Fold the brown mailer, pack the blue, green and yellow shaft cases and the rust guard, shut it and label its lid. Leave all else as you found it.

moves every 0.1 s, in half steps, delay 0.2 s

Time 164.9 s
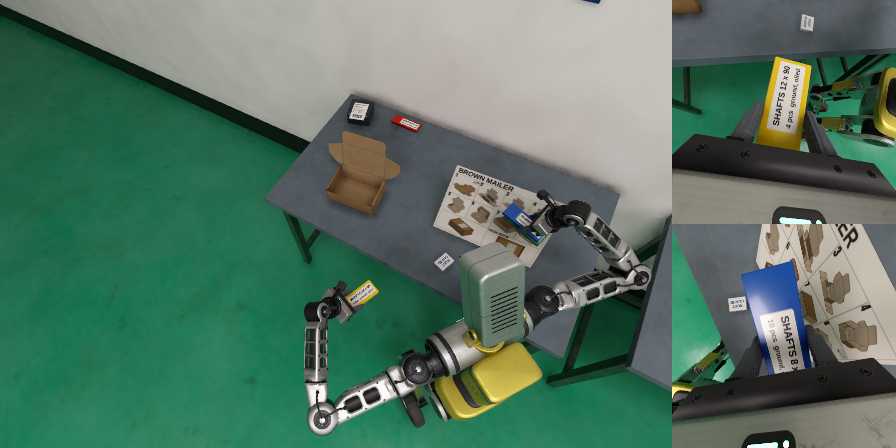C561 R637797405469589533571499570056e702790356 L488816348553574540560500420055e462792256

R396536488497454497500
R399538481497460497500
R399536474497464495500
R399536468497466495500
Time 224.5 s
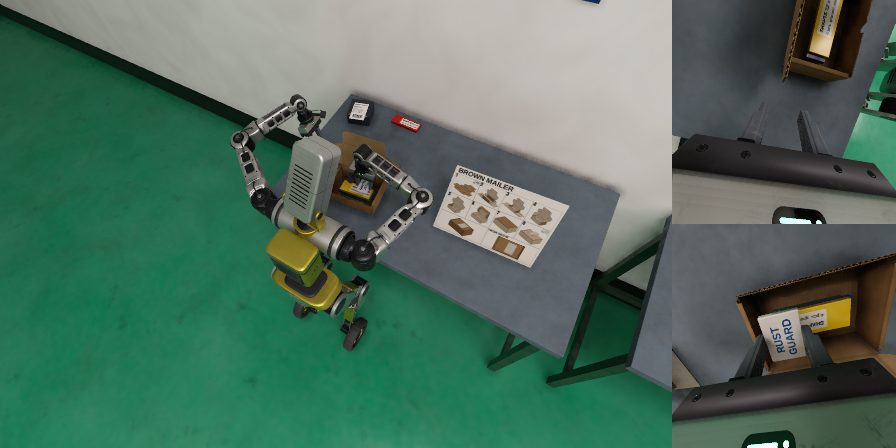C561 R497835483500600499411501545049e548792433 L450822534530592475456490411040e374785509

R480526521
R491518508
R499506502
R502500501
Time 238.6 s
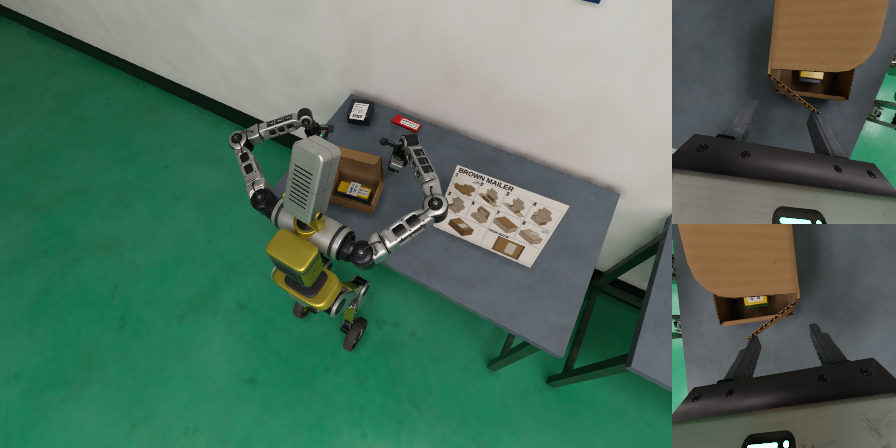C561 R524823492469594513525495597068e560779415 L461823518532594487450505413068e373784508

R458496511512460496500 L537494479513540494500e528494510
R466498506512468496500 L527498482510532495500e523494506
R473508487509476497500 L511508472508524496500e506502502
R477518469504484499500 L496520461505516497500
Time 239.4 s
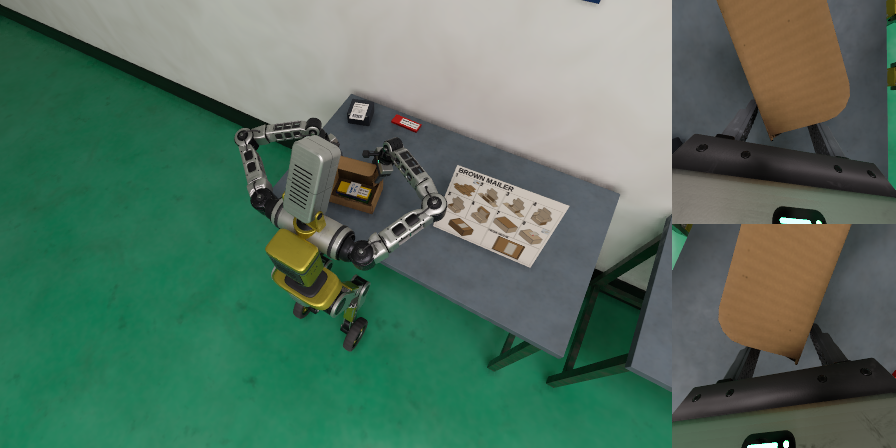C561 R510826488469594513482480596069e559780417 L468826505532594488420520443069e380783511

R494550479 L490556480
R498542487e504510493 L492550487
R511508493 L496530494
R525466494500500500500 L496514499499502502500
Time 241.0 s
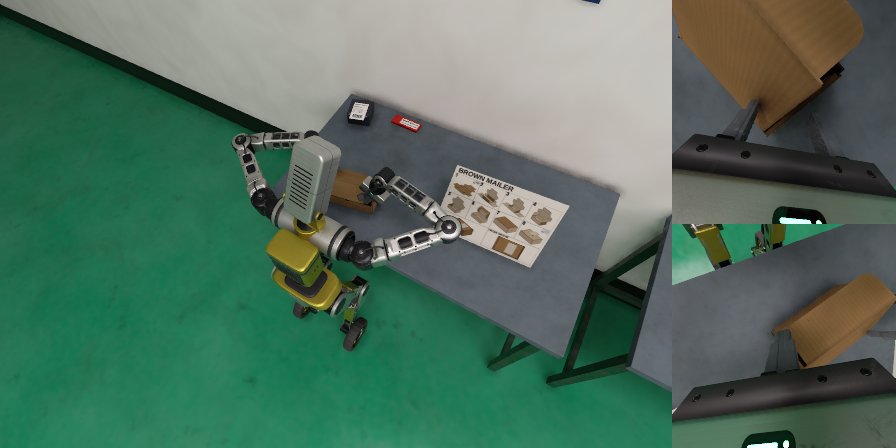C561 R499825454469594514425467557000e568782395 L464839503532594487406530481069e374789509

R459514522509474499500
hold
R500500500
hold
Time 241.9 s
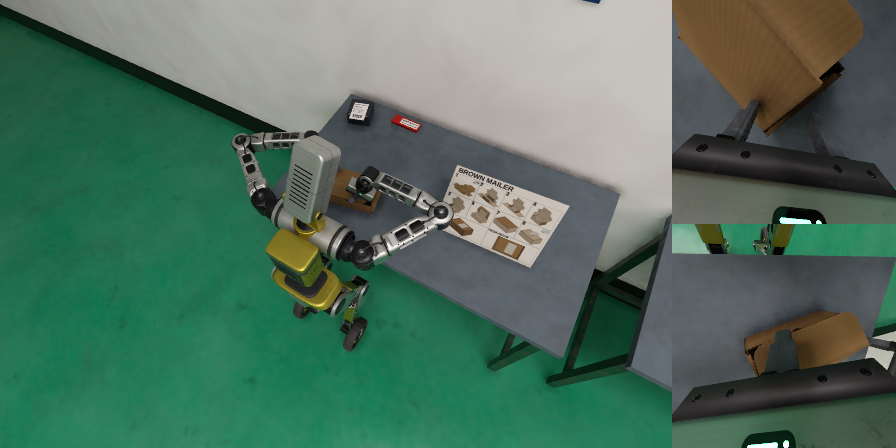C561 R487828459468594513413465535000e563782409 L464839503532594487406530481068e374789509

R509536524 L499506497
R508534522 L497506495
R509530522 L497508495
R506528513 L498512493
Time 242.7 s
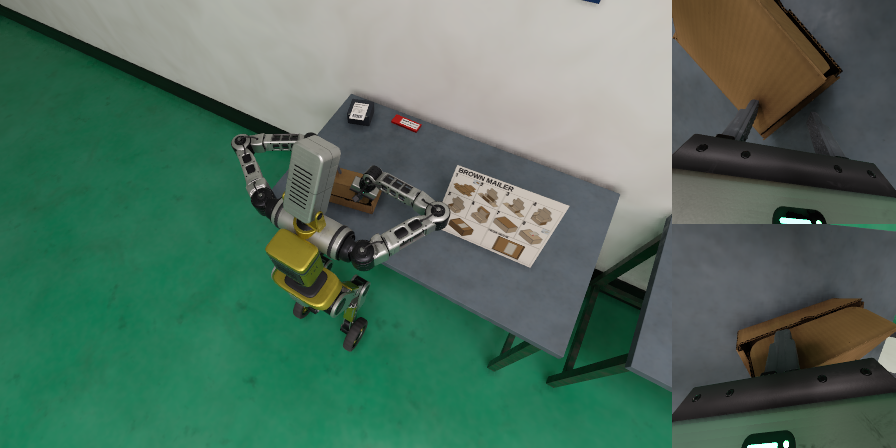C561 R491841468469594513413466535000e562789413 L464841502533594487407530481069e373790509

R487476468 L497522491
R491478476 L496522492
R497492491 L498522493
R499500497499500502500 L497522495
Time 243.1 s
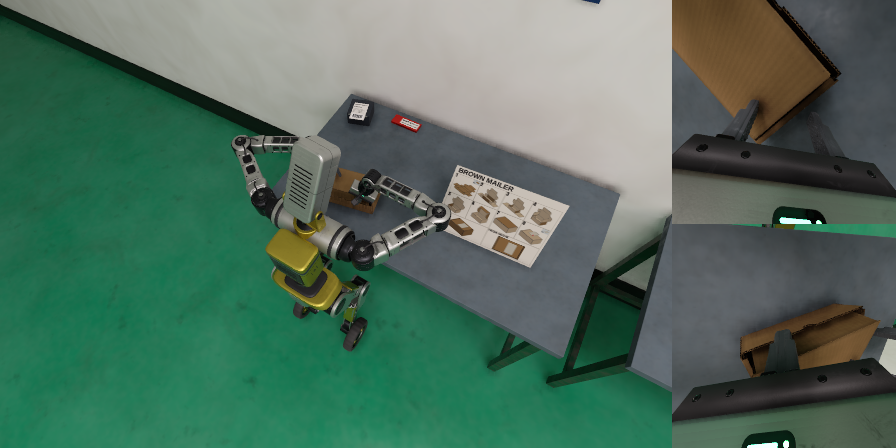C561 R489840464469594513413466535000e563789412 L463845501533594487407530481069e373791509

L499516496
R500500500
L499510497
L499508497
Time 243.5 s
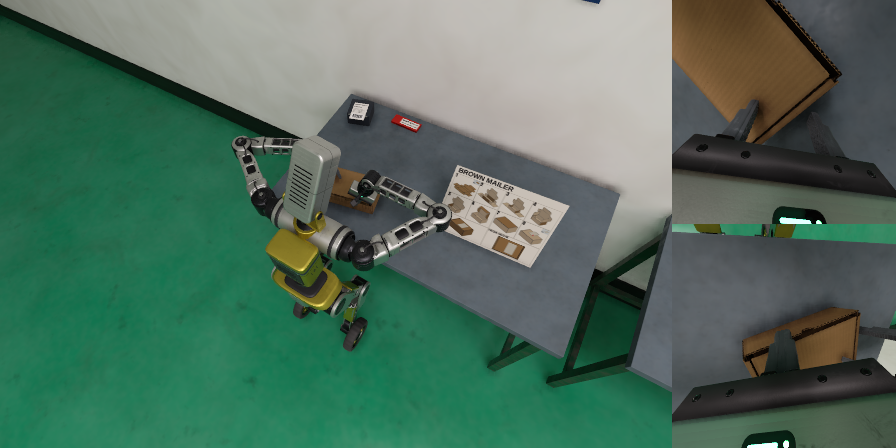C561 R489839462468594513413466536000e563789411 L463848500533594488407530481069e373793509

hold
hold
R502480494e499482496 L499490497
R512458489501498498500 L498470499
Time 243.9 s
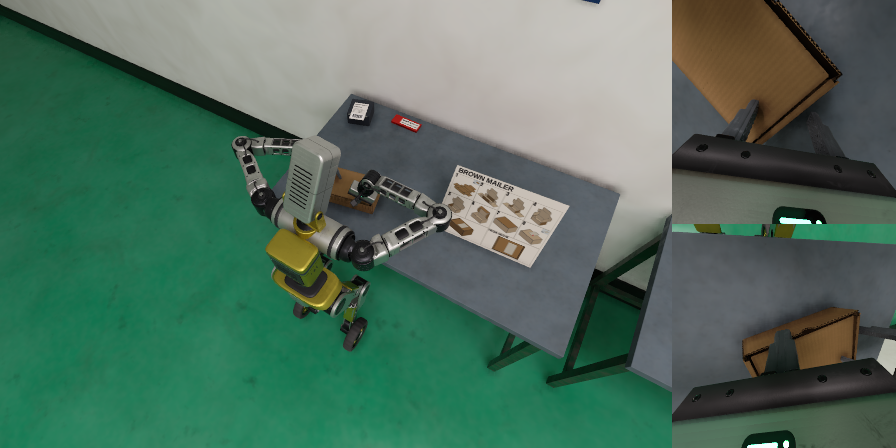C561 R489839462468594513413466536000e563789411 L463848500533594487407530481069e373793509

R545450486508490490500 L503454503502496501500
R581456485513480481500 L506448513505488497500
R604468491519470475500 L514442541511476493500
R611478495524464472500 L522442573516464489474
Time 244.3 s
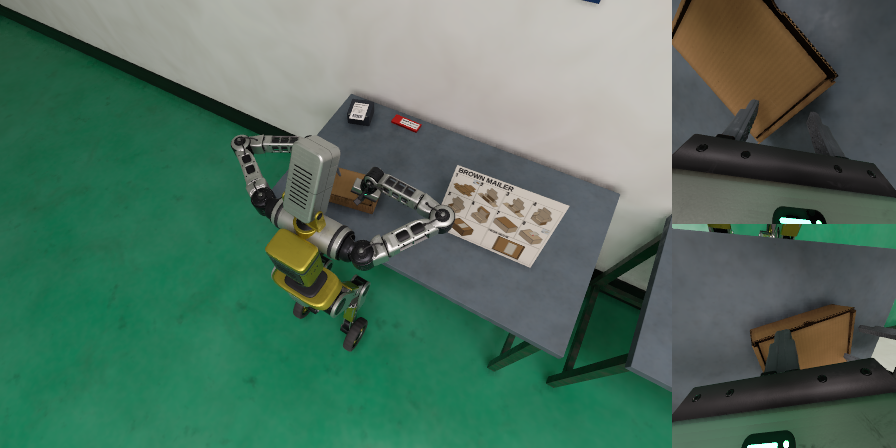C561 R495831460472595515410469530000e565784407 L463841500533594489407530479068e373791509

R606482498527464471500 L532464599522456484500e510482501
R598482497529464472500e512504415 L540488615525454483500
R587482498527466475500e506504420 L543502622528454480500
R577484498525470481500 L546506621530456479500
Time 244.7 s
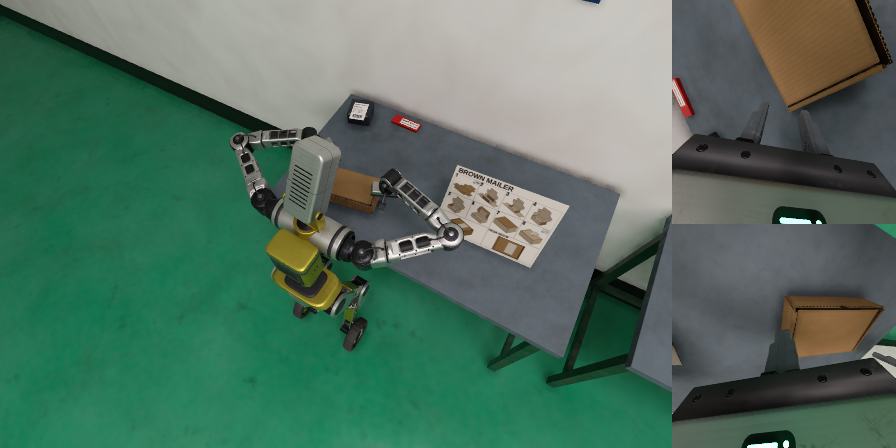C561 R518826459486595527401485501000e569784390 L469832517541590511419542460042e373787509

R559490499519480487500 L546506619532458479500
R542492499511488493500 L547504617532458479500
R523496501 L545502616533458477500
R508498501 L541498615535458478500
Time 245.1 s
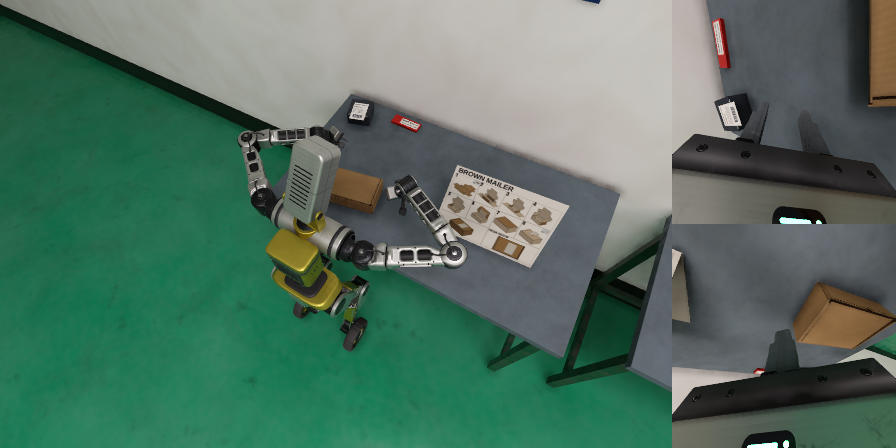C561 R533823458491591541402499481000e570786374 L479832543545578544442563448042e380788511

L538494612533458477500
L536494605530458479500
L531506591527464482500
L523520575522470486500e566528499
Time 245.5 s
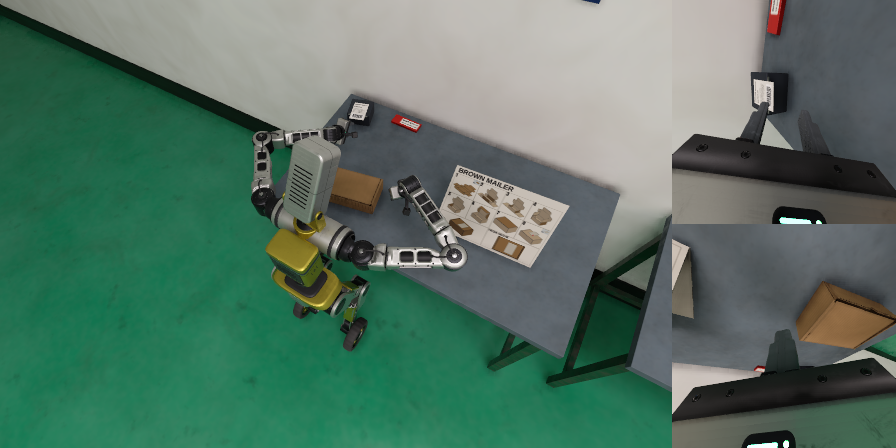C561 R535822458491591541402500480000e570787372 L487832568538557573470582451042e394793514

L514528553514480490500
L509528530508488494500
L504518514
hold
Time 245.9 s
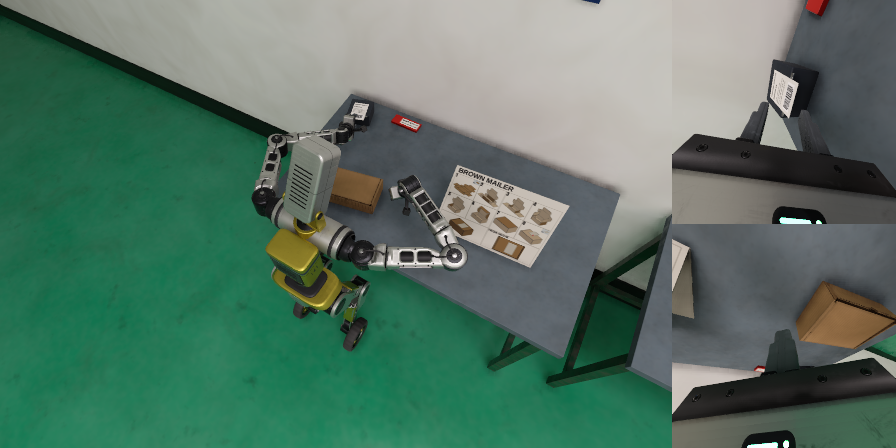C561 R535823458491591541402500480000e570787372 L492835582527544586487590458042e408799515

hold
hold
L500502500
hold
hold
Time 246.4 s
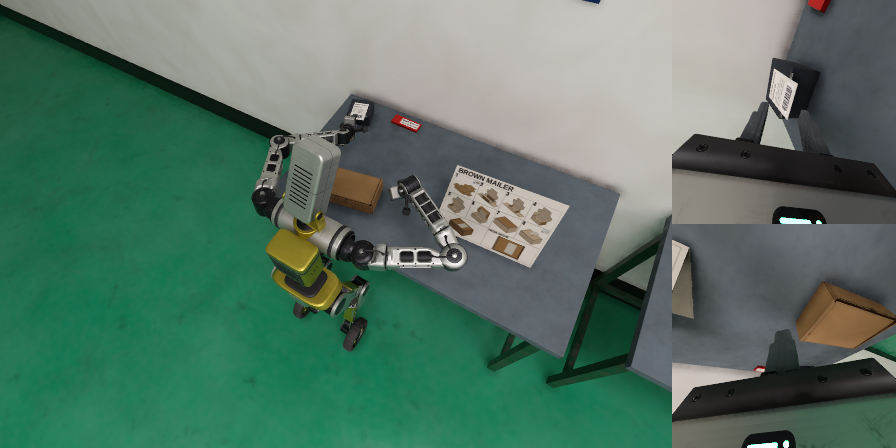C561 R535823458491591541402500480000e570787372 L492837583526543587488590459042e410801514

hold
L501512517
L499526534503500499500
L501532540
L501530540500500500500
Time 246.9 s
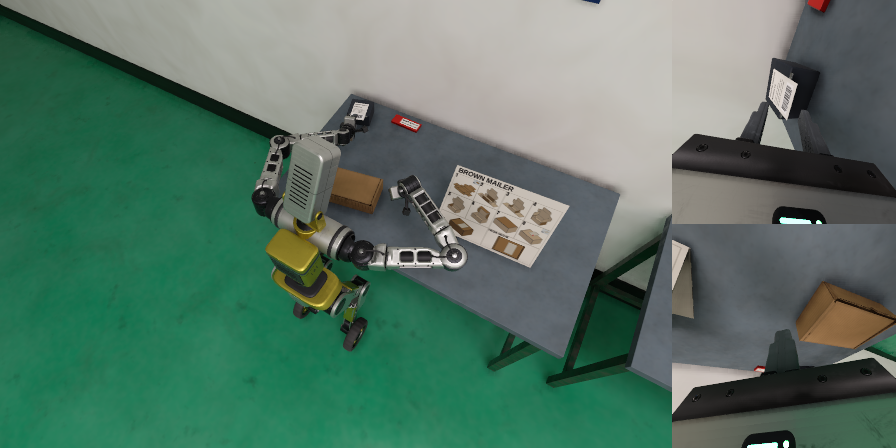C561 R535822458491591541402500480000e570787372 L492838584526543587488590459042e410801514

L505520542
L509514543
L509506535
L508500522
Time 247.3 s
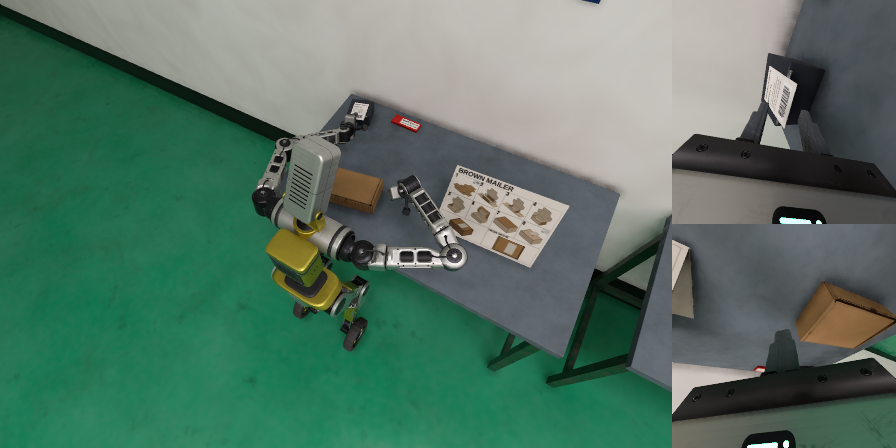C561 R535823458491591541402500480000e570787372 L493844593526542587488591459042e416805513

L505500510
L503500505
L499502502
hold
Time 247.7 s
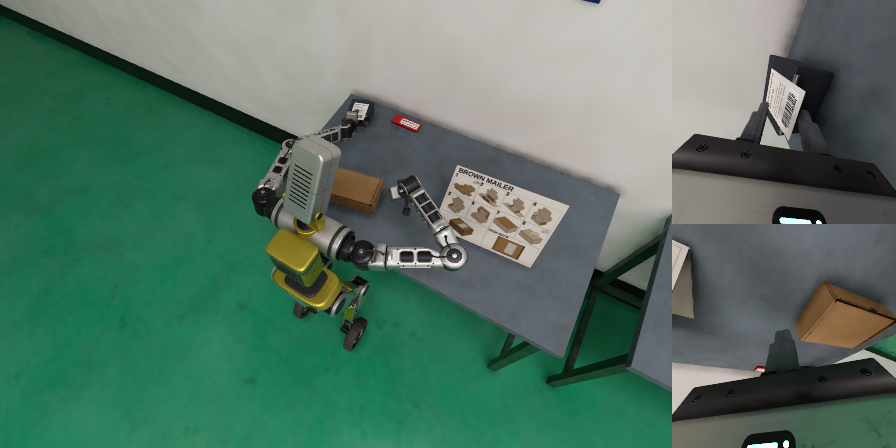C561 R535823458491591541402500480000e570787372 L494845599526542587488591459042e422806512

L500500500500500500460
L500500500500500500460
L500500500500500500466
hold
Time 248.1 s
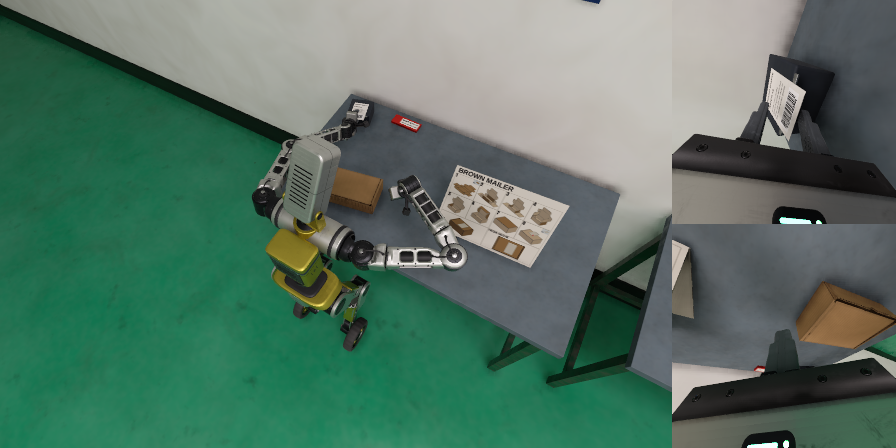C561 R535823458491591541402500480000e570787372 L494845599526542587488591459034e422806512

hold
hold
L501502503
L499498496
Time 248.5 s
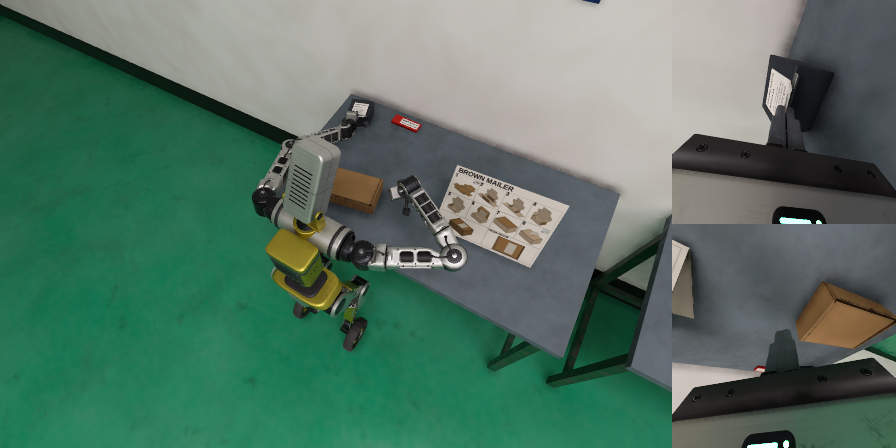C561 R535822458491591541402500480000e570787372 L494844599526542587488591460000e421806512

L498490489
L493478477
L489464469
L491446470
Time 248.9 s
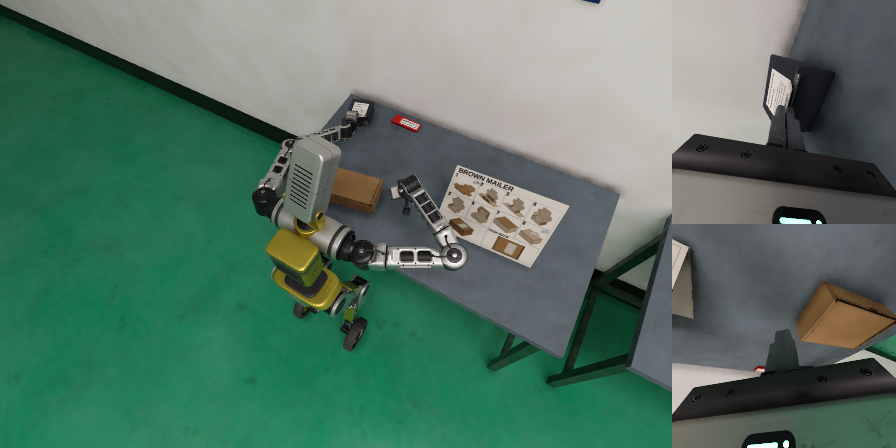C561 R535823459491591541402500480000e570787372 L494844598526542587488591460000e421805512

L492436472
L494454481
hold
hold
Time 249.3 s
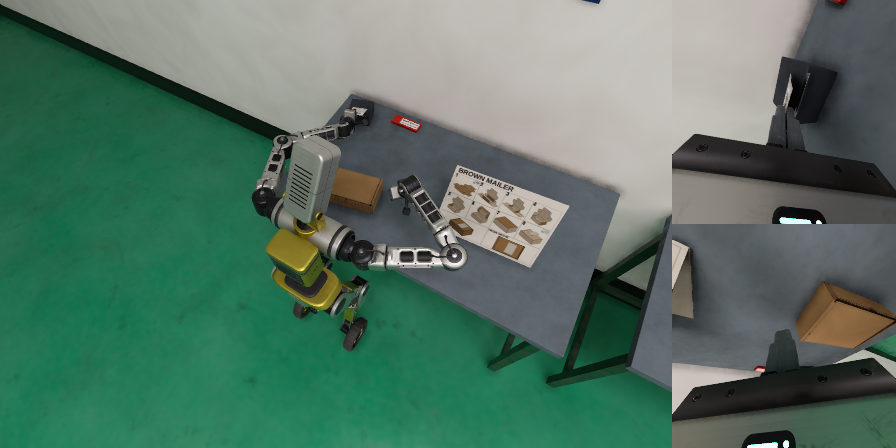C561 R535823458491591541402500480000e570787372 L492833592526542587488591460000e413800514

hold
hold
hold
R506486515499506502500 L501478498
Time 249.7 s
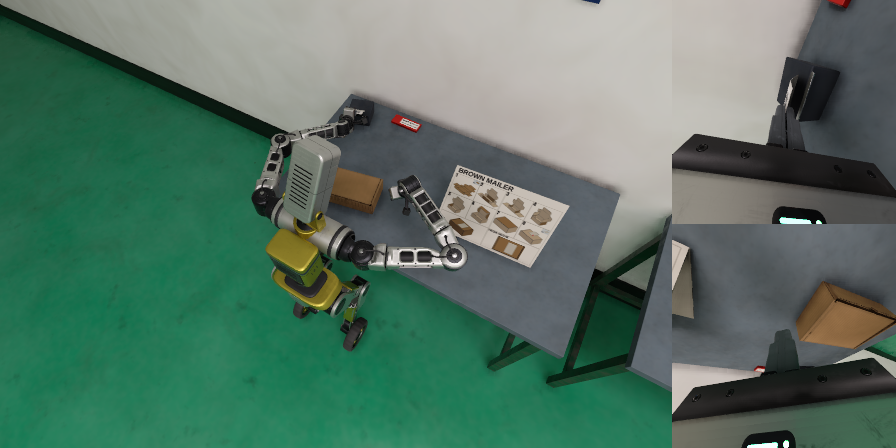C561 R535823458491591541402500480000e570787372 L492831591526542587488591459000e412799514

R511470531498514506500 L502454494
R511456550494528511500 L504434474
R507452568490540516500 L506432449
R498456582487546519500 L514448420497502501500
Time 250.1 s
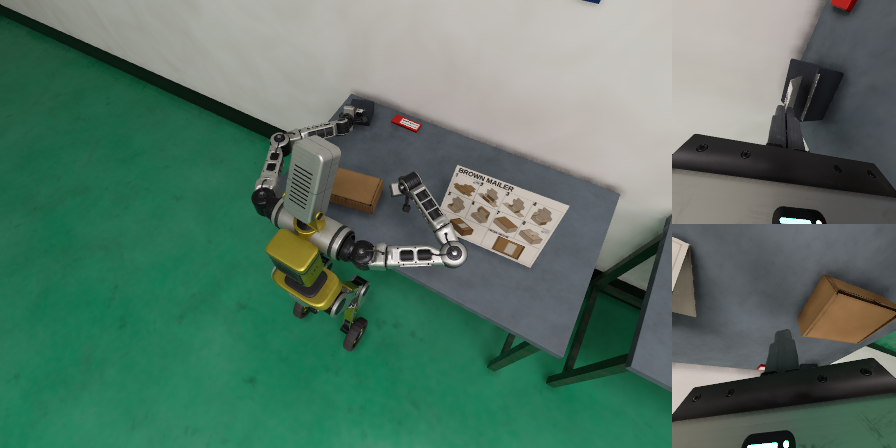C561 R536819462492591541401498485000e570786375 L492826590526542587488591460000e411797514

R490464587487548521500 L517472398497504501500e489476501
R482472597487548519500 L521492387497504501500e498482499
R478476604487548519500 L521504382497502501500
R472484609487548519500 L521508382496502501500
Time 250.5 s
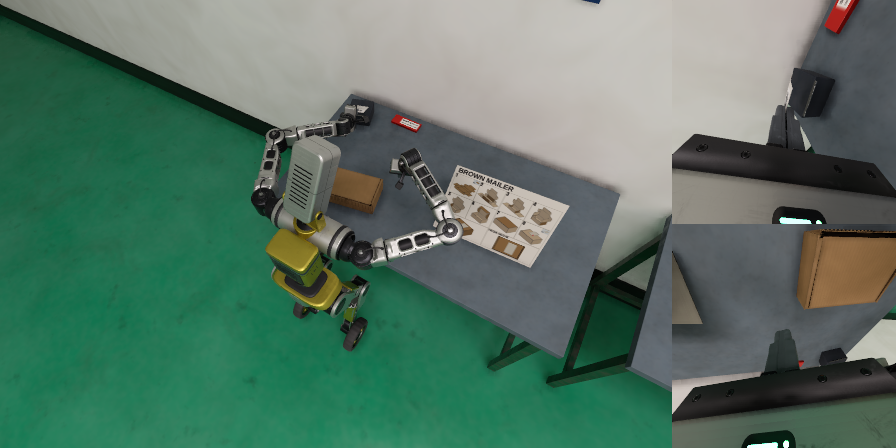C561 R536810478491593535403484518000e567779395 L494815574527543586487590459000e408791515

R467486609488548517500 L520504384496504501500
R460496605490548518500e426480600 L520504384495504503500
R457506597490550516500 L520502384495504503500
R450520585491552514500 L521502382495506503500e553482488
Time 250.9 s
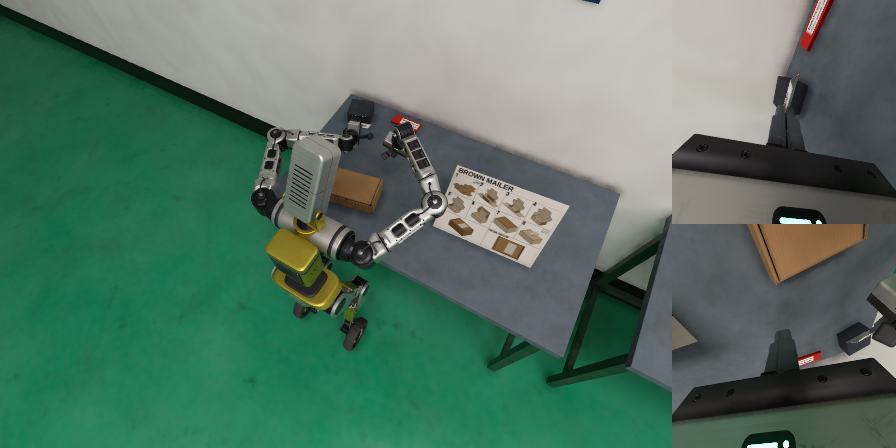C561 R530806501489595528419475552000e556774419 L499816549529545584486589457000e411789514

R442536571491550514500 L521502381495506503500e559454482
R433558555494544511500 L521502381e566436474
R432570540497536508500 L520502391497502501500e567430465
R457548521499522502500 L512502432e542456476
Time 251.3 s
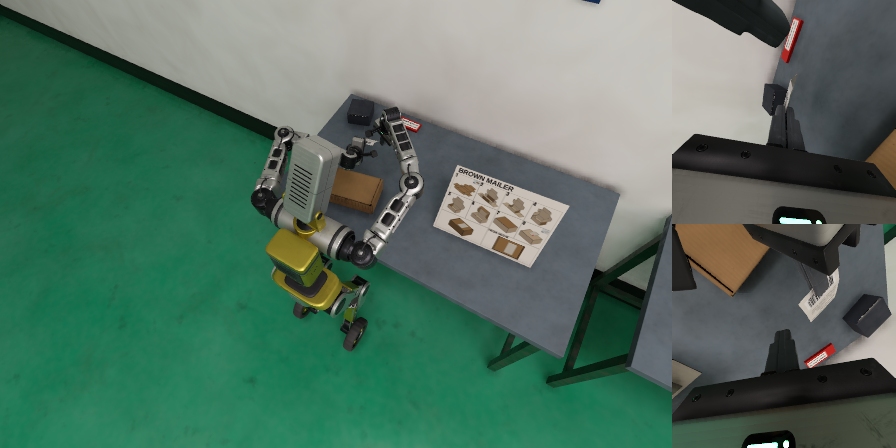C561 R519810519488596525447473580000e539773437 L503816524532548581482587455000e421784512

R485516508 L503500478e513484492
R499502502502500501500
hold
hold
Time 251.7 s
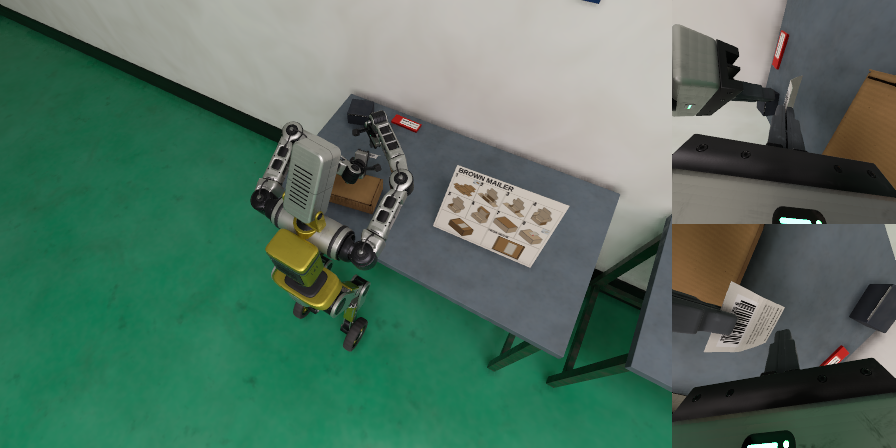C561 R510819525490596525463473589000e533777442 L505816509532549581482587454000e431775507

B499500500
B491500500
B476500500
B460500500
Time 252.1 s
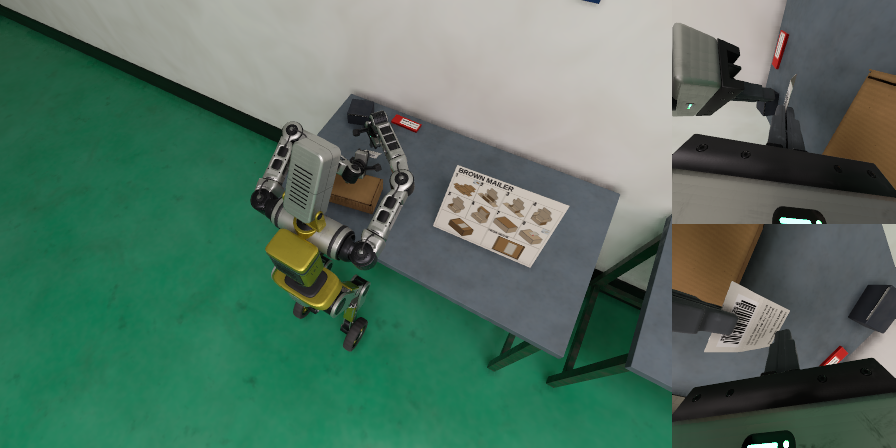C561 R510819525489596526463472588000e533777442 L505816509532549581482587454000e431775507

B451500500
B449500500
B455500500
B468500500
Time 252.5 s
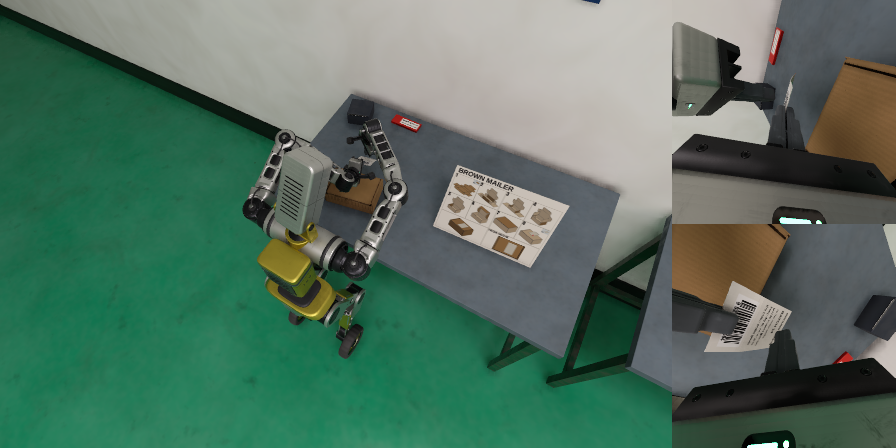C561 R502819512489596525462472588000e525777429 L497816497532549581482587454000e422775495

B485500500
hold
hold
hold
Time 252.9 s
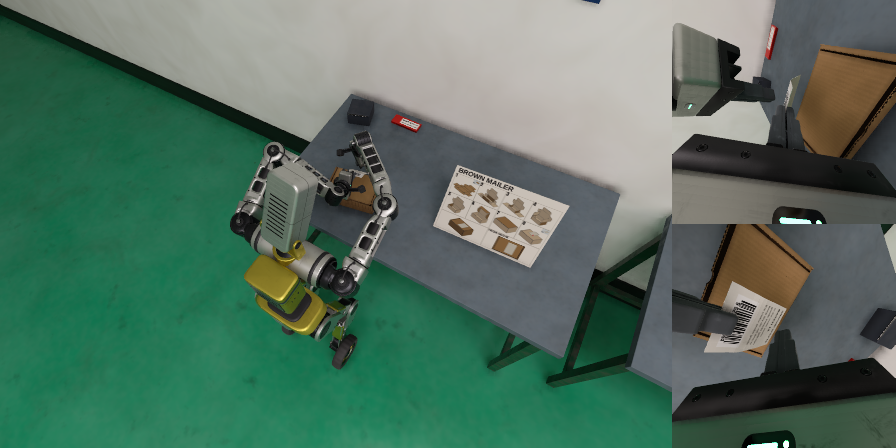C561 R493819500489596526462472588000e517777417 L489816484532549581482587454000e414775482

hold
hold
hold
R499520497 L498520499
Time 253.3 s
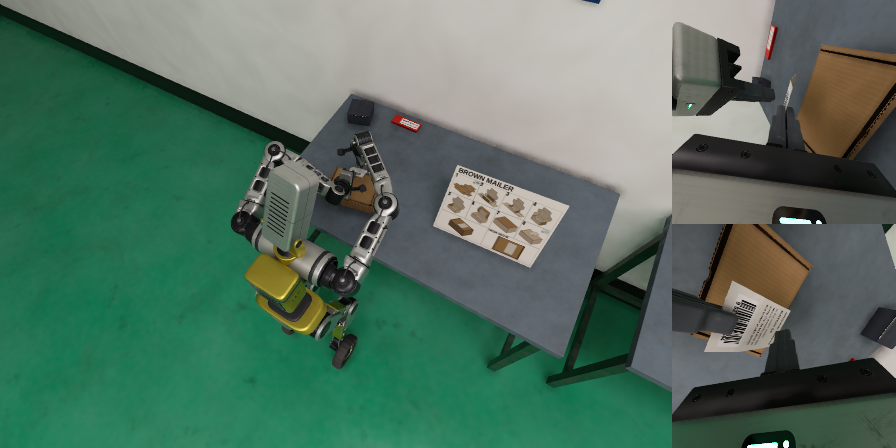C561 R494819501489596526462472588000e518777418 L489816485532549581482587454000e415775483

R497536497 L499538497
R501530498 L499548497498502499500e509508497
R501512498500502500500 L501544498e510498495
R501512498 L499538497e509504497
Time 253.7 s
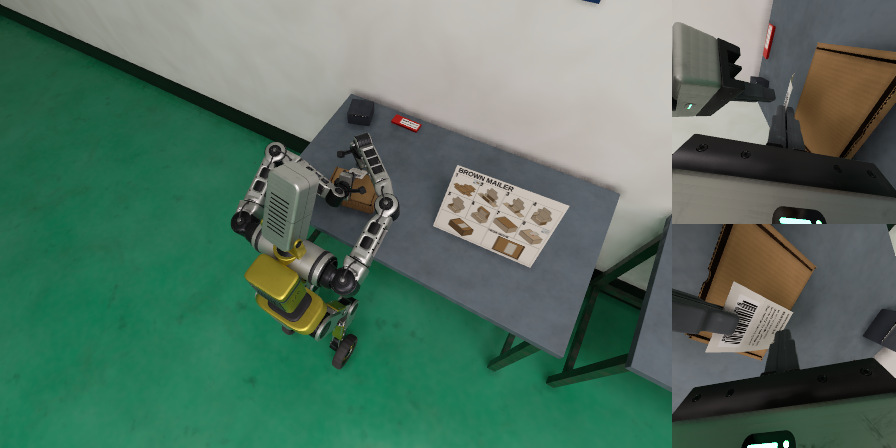C561 R494823500489596525462472588000e519779417 L489820485532550581481587454000e415777483

R500522500 L499536497
R500530500 L497536495
R500528500 L495534490
R500528500 L494534485
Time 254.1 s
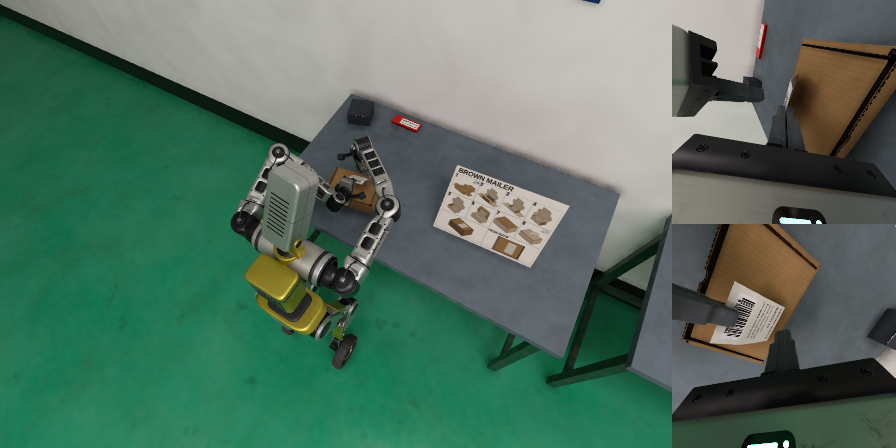C561 R494827500489596526463472589000e520780417 L489829484533550580482587454000e417778483

R500530500 L494534485e518502491
R500532500 L496532488e518492489
R500532500 L497528491e518500489
R500534500 L497528491499500502500
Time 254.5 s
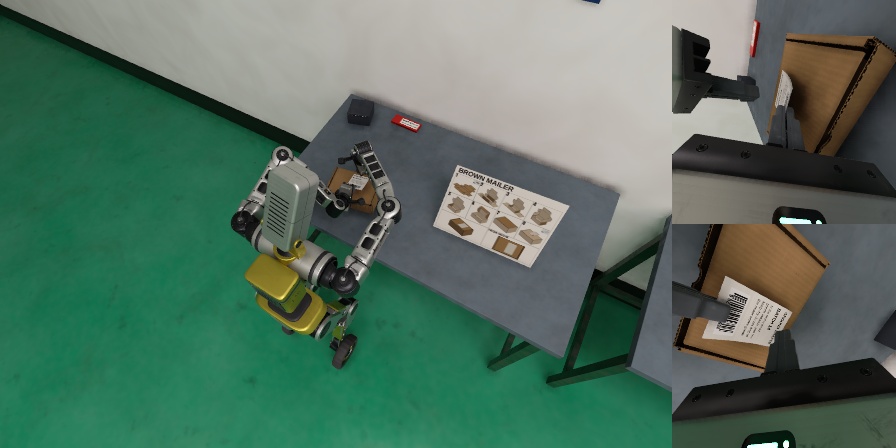C561 R494833500489596525463472589000e520783417 L488837482533550580482587454000e420781482

R500534500 L496526492
R500530500
R501526498 L497504495
R500520500
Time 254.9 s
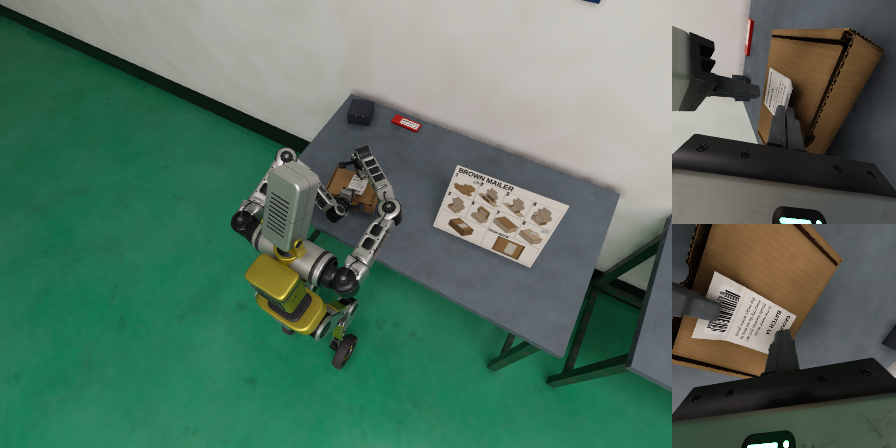C561 R494841500489596525463472589000e521787417 L487843480533550580481587454000e423783481

R500516500
R500510500
hold
hold
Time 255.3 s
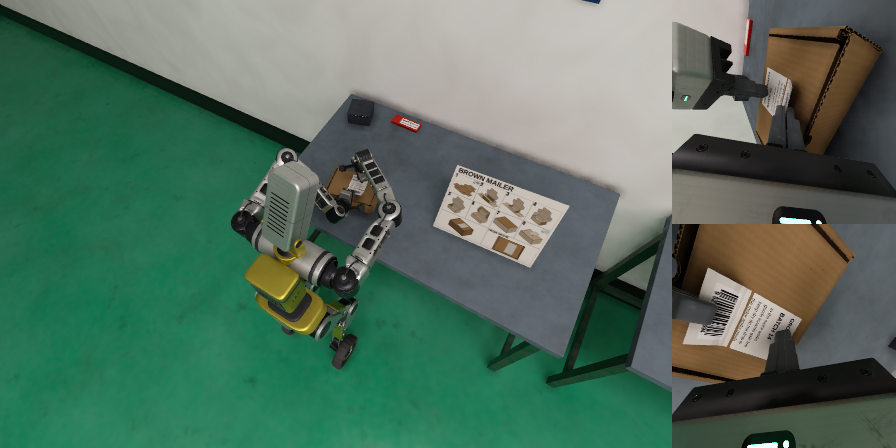C561 R494845500489596526463472589000e521789417 L487843480533550580481587454000e423783481

L499500497500500500514
L499500497500500500509
hold
hold
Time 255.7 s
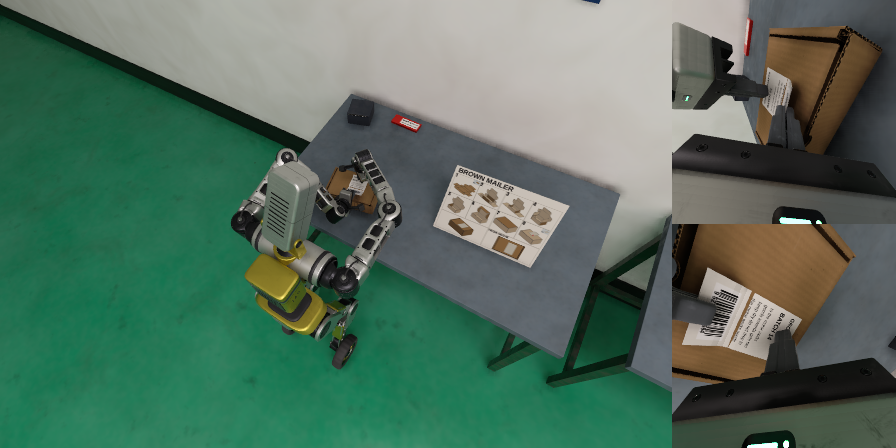C561 R494845500489596526463472589000e521789417 L487843480533550580482587454011e423783481

L499498497
L495492490
R501504498 L492486480
R499496496 L487480468e513474487
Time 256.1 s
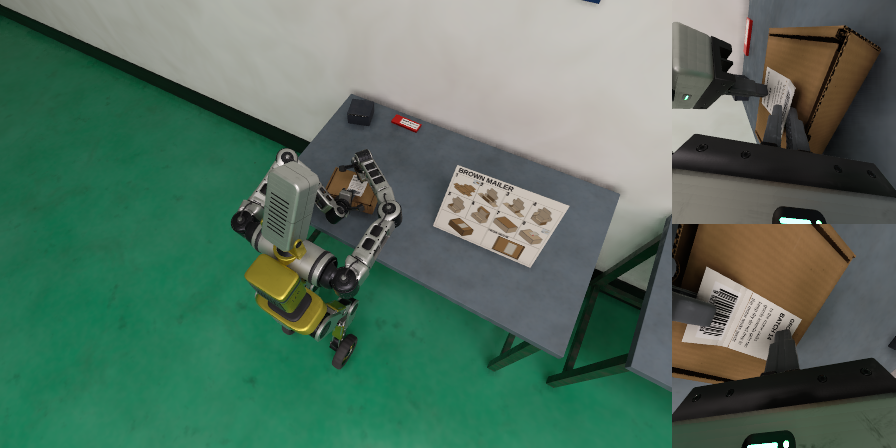C561 R494845500489596526463472589000e521789417 L487843479533550580481587454008e423783481

R496488488 L484476459e520458479
R486488466 L479466444e529438465
R479494449 L475456437e528420455
R484508459 L479438449e512408451
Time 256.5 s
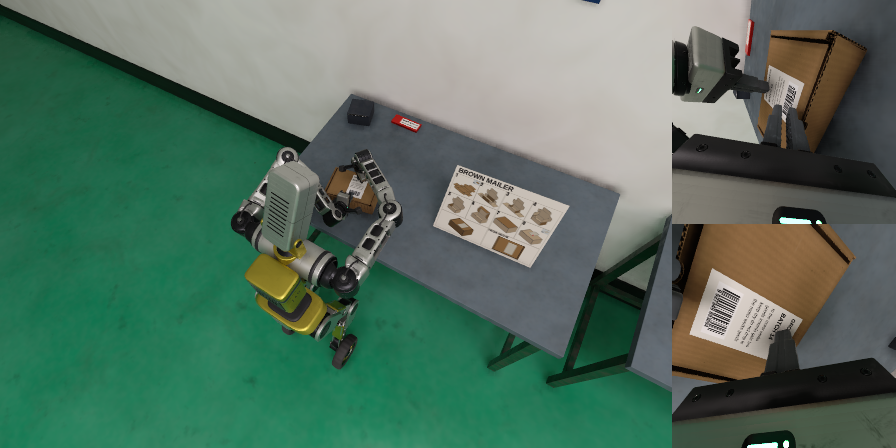C561 R493844499489596526463472589000e522789417 L484839473533550580481587454008e425778478

R492518480 L485432470e491422465
R497516497 L493454489e486456485
R498504499 L499484497
R497494497
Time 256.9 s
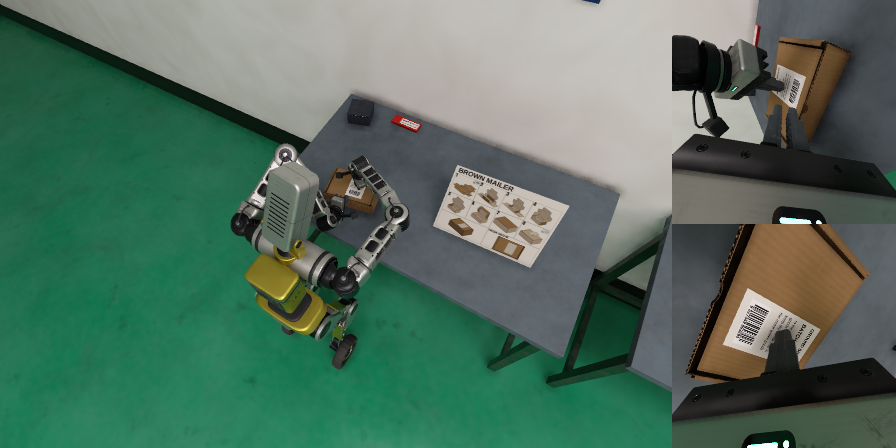C561 R490845491490596526463472589000e527788412 L480827462533550580481587454008e428761469

R495486490
R486488468
R479496451
R484510461
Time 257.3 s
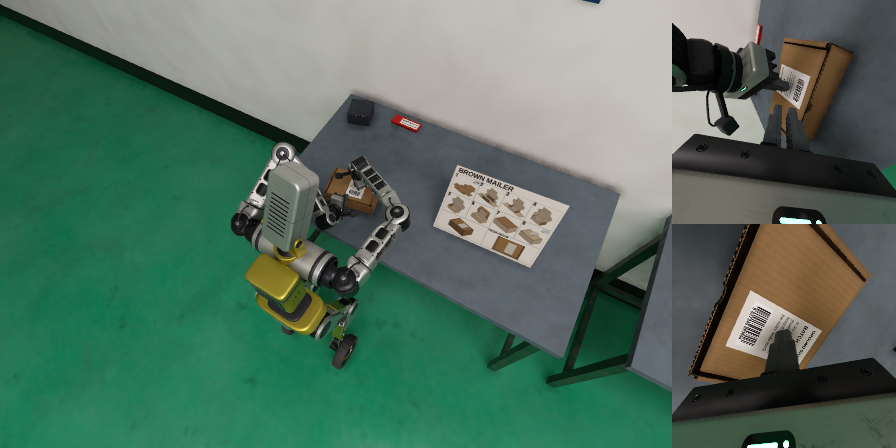C561 R490844490490596526463472589000e528787412 L480825462533550580481587454008e427759468

R492518480
R498516493
R501504498
R500492500
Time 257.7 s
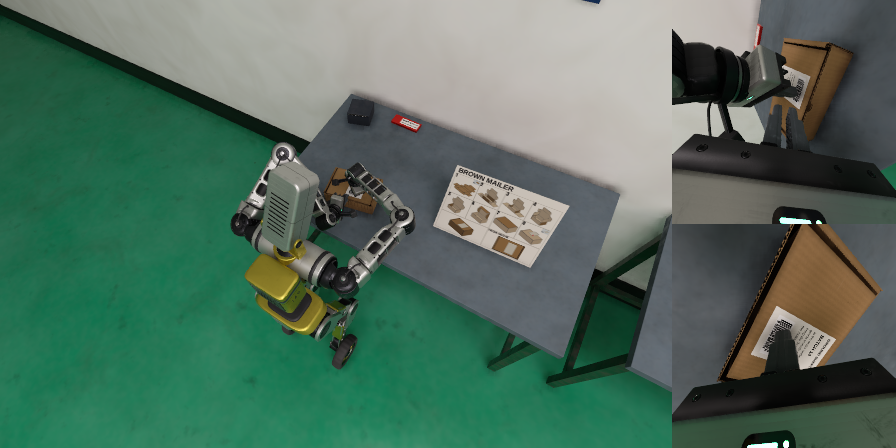C561 R486846483490596526463472589000e532786408 L480825462533550580481587454008e427759468

R502482501
R501482503
hold
R500498500
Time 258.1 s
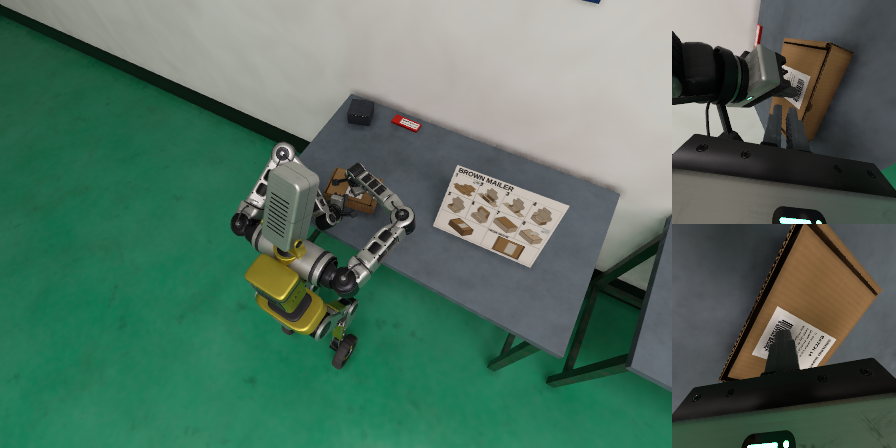C561 R486844482489596526463472589000e532786408 L480825462533550580481587454008e427759468

hold
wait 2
L499500502
R501502503 L501500503
hold
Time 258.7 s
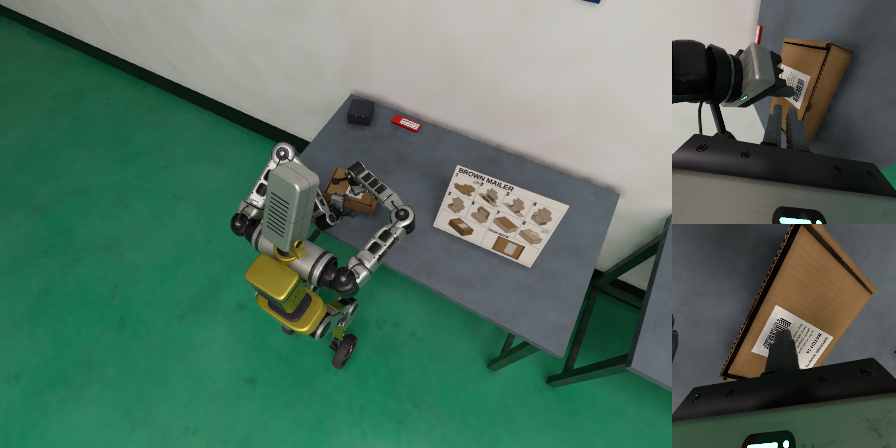C561 R487843483489596526463472589000e532785408 L480825462533550580481587454008e427759468

hold
hold
R500476500 L495482490500500500540e496476486
R502452494 L491462478500500500540e492454474
R510428478 L489446471500500500540e484442467
